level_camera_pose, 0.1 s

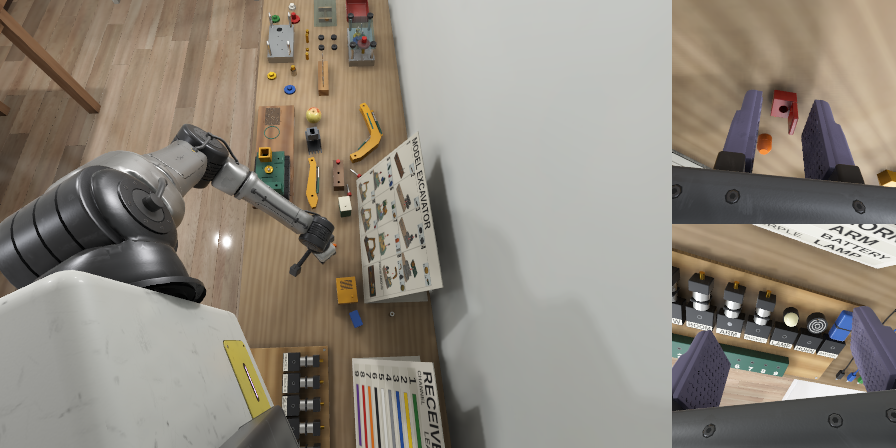R 30 727 -314, -1 100 -2, 50 -1 -86, 94. L -50 903 256, 0 100 0, -66 0 75, 34. Base. Head 61 69. Camera 937, 0 93 36, 100 0 0
R508682172499600498550499414094 L488726314500600500434500575034 B500500500 E500500

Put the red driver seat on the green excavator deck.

R508682172499600499550499414094 L488729314500600500434500575034 E499500
